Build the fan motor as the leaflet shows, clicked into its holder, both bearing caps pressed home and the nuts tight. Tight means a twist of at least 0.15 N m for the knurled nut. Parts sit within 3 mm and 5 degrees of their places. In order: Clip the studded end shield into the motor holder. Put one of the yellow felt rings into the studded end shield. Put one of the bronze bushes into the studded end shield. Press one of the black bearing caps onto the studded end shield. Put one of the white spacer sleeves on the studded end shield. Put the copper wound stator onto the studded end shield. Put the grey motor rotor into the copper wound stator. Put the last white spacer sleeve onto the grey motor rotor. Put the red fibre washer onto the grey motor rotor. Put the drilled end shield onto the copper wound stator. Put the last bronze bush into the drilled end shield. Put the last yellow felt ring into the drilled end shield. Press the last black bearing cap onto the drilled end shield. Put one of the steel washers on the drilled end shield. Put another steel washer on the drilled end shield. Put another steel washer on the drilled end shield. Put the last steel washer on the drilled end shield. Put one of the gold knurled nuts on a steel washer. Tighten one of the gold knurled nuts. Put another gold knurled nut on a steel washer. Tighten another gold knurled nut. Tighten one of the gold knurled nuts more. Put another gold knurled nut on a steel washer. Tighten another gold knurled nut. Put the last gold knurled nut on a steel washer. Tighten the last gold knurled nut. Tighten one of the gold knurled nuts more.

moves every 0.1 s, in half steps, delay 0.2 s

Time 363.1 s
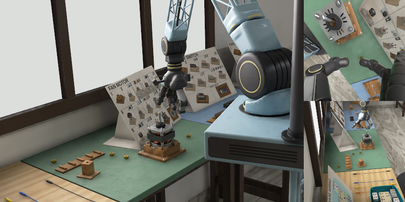C517 R519646692500600500470500595026t500474657i530622659m500524660r470624657e540482629

R514514511500536500500
R514516511500536500500
R516518515500536500500
R515520518502536499500
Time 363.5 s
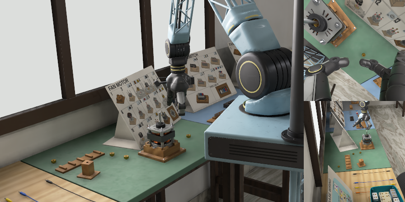C517 R523650695500600499501501600026t500474657i530622659m500524660r470624657e537485632

R516526521502538499500
R519532522500536500500
R518536525500536500500
R515538524501536502500
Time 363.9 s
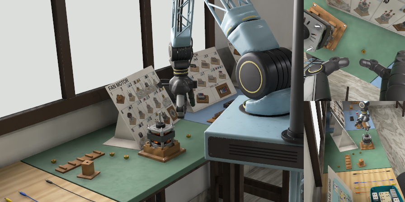C517 R526655698501600499526500597026t500474657i530622659m500524660r470624657e534490636

R512536521503536501500
R514536520502536499500
R510538522500534500500
R509540520500528500500
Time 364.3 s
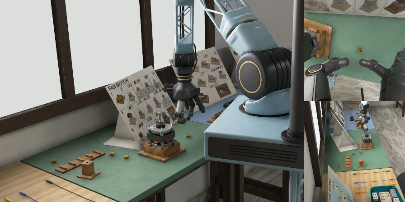C517 R529664704500600500554500584026t500474657i530622659m500524660r470624657e531497642

R511542515502516499500
R507540510502506499500
R502526505
R501510502
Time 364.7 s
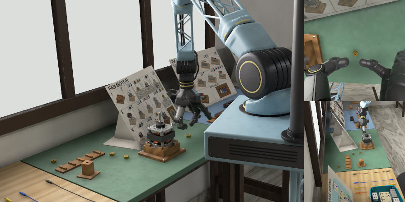C517 R531673707500600499565500576026t500474657i530622659m500524660r470624657e530505647

hold
hold
hold
hold
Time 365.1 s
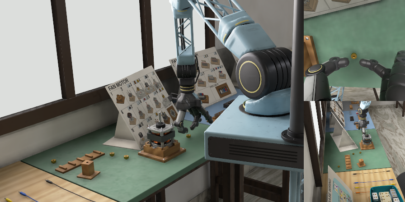C517 R531674708500600500565500576026t500474657i530622659m500524660r470624657e530506648

R500502500
R500506500
R500512500
R500514500
R500514500
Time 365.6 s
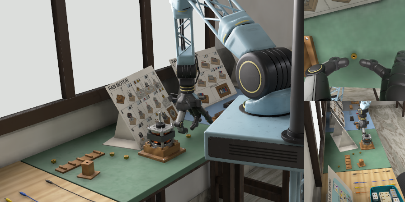C517 R531675708500600500565500576026t500474657i530622659m500524660r470624657e529507649

R500516500
R500516500
R500516500
R500512500
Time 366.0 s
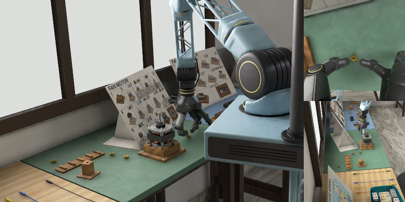C517 R531678708500600500565500576026t500474657i530622659m500524660r470624657e529509651

R502508499
hold
hold
R499500498
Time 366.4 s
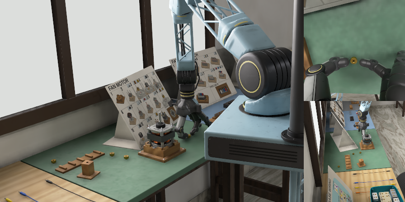C517 R531681708500600500565500576026t500474657i530622659m500524660r470624657e529510652

hold
R500500500
hold
R500500500
R499502498
hold
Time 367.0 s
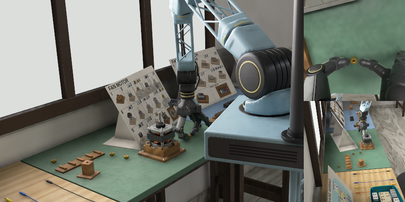C517 R531681708500600500565500576026t500474657i530622659m500524660r470624657e529510652

R500504500
hold
hold
hold
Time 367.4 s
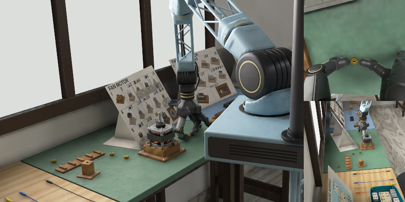C517 R531681708500600500565500576026t500474657i530622659m500524660r470624657e529511652

Rt500502500i500503497m500498500
Rt500505500m500495500
hold
Rt500504500i500503497m500495500
Rt500503500m500495500
Rt500498500m500499500
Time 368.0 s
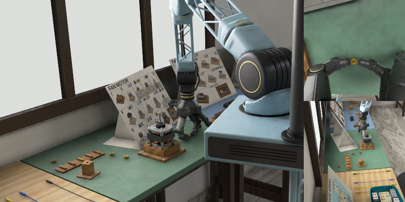C517 R531681708500600500565500576018t500478658i530621660m500520660r470624657e529511652

Rt500500499i500503498m500497498r500498502
Rt500503498i500499501m500493496r500493506
Rt500505497i500494505m500492495
Ri500492506m500493497r500492506
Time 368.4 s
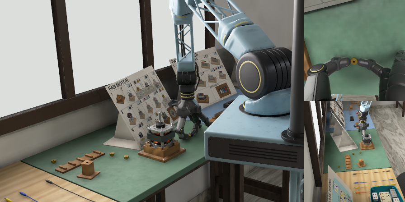C517 R531681708500600500565500576017t500478658i530622660m500518660r470623658e529511652

Rt500506497i500491507m500492497r500492506
Rt500506498i500492506r500492506
Ri500492506r500492505
Rr500492505
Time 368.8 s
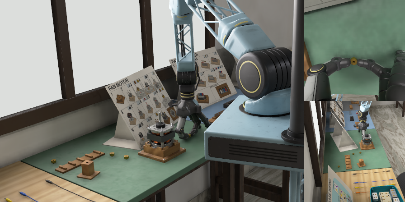C517 R531681708501600500565499576014t500479657i530616664m500516659r470615664e529511652

Ri500493505r500492505
Rr500492505
R497504497497500503500
Rr500492505
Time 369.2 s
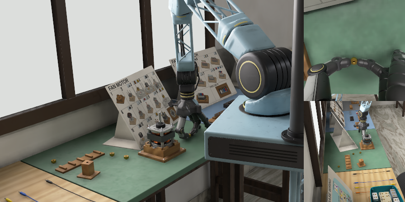C517 R532681708501600501565498576014t500479657i530613667m500517659r470612667e528510651

hold
hold
R498500496
R498496496
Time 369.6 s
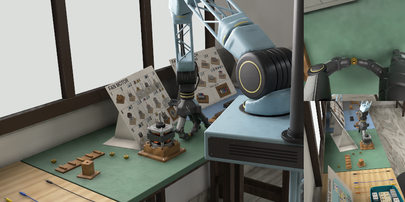C517 R531681708501600502565498576014t500479657i530613667m500517659r470611667e528510651

R497492497r500492505
R497486499r500492505
R500482500r500492505
R500482500r500493504
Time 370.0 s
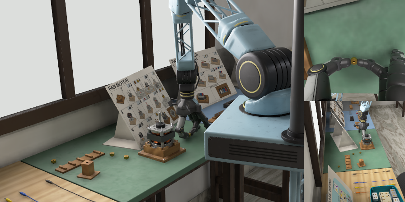C517 R531679707501600501565499576014t500479657i530609670m500517659r470606671e529509650

R500482500
R500482500
R500482500
R500482500
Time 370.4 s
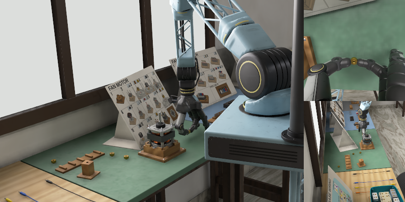C517 R531676708500600500565500576014t500479657i530608670m500517659r470598675e530506649

hold
hold
hold
hold
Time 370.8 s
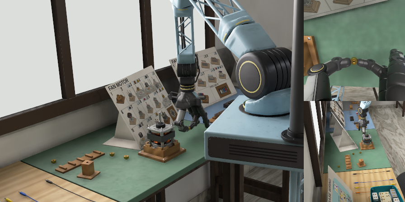C517 R531673708500600500565500576014t500479657i530608670m500517659r470598676e530505648

R492486493
R483472486500502500500
R474456477500504500500
R468446473500506500500
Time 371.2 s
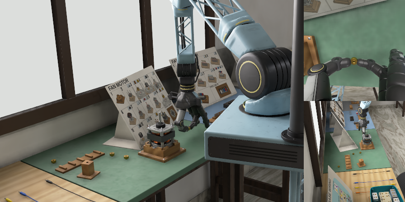C517 R530671707500600500565500576014t500479657i530608670m500517659r470598676e529502645

R464442468500506500500
R463442466499506498500
R460444465499506498500
R457450463499506498500
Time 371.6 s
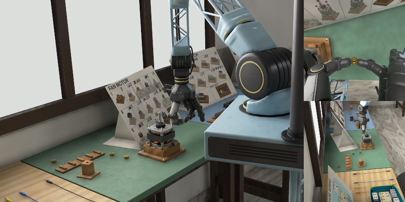C517 R523660701500600500568500573014t500479657i530608670m500517659r470598676e525493634

R458454460499508498500
R455454459499510498500
R453456455500510500500
R453460455502508499500
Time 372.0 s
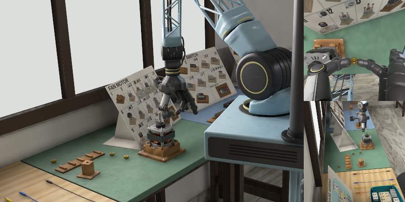C517 R514649692501600500572499569014t500479657i530608670m500517659r470598676e521486621

R453474453501506497500
R455492454499506498500
R469514470
R485526487
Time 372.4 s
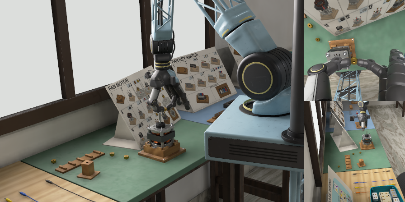C517 R504642682501600501576498564014t500479657i530608670m500517659r470598676e516482610

R496520495
R499508498
hold
hold
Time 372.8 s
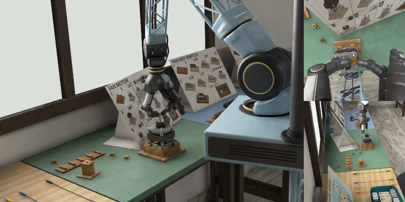C517 R501646680502600501577498564014t500479657i530608670m500517659r470598676e514484611

R498504501
R497506499
R499510498
R499510498
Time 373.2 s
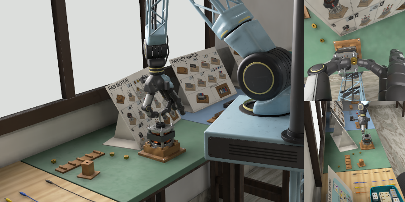C517 R500646680501600501577498564014t500479657i530608670m500517659r470598676e514485611

R500510500
R500508500
R500506500
R500506500
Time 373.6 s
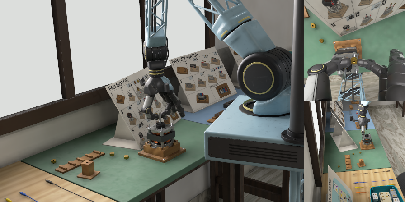C517 R500649679501600501577498564014t500479657i530608670m500517659r470598676e513486612

hold
hold
hold
hold
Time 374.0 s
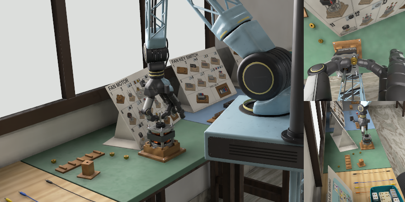C517 R500649679501600501577498564014t500479657i530608670m500517659r470598676e513486613

hold
R501502502
R502504499
R500504500
R500502500
R500502500
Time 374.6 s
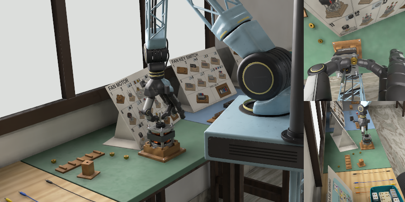C517 R500650679501600501577498564014t500479657i530608670m500517659r470598676e513486613

R500504500
hold
hold
hold
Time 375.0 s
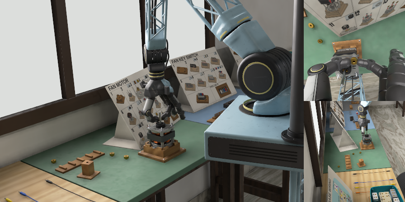C517 R500651680501600501577498564014t500479657i530608670m500517659r470598676e513487613

R500500500
R500502500
R500504500
hold
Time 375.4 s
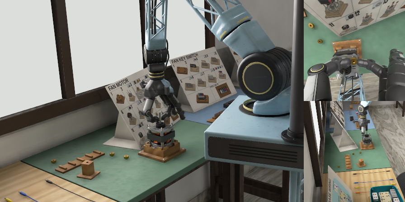C517 R500651680501600501577498564014t500479657i530608670m500517659r470598676e513487614

R500502500
R500502500
hold
hold
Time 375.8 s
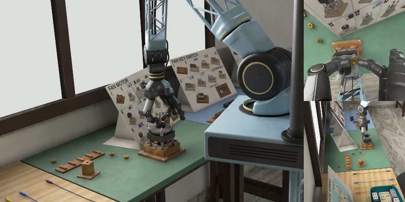C517 R500651679501600501577498564014t500479657i530608670m500517659r470598676e513487614

R500500500
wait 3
R500502500
hold
R500504500
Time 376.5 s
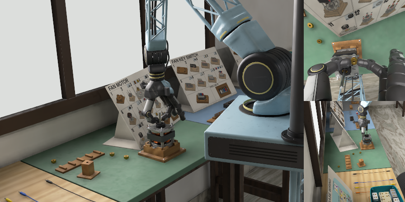C517 R501652679501600501577498564014t500479657i530608670m500517659r470598676e513487614

hold
R498502501
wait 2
R498502501500514500500
R498502501500530500500
